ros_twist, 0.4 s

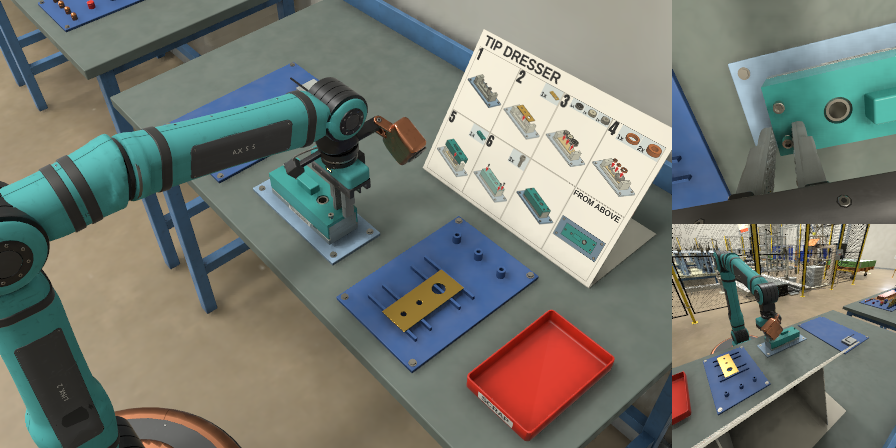R 599 -203 75, 0 0 -100, 35 94 0, 17. Camera -178 -740 1018, 56 40 -72, 52 -85 -7

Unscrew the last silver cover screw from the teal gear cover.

twist: {linear: {x: 0.025, y: -0.013, z: 0.000}, angular: {x: 0.00, y: 0.00, z: 0.00}}
gripper: {position: 0.017}
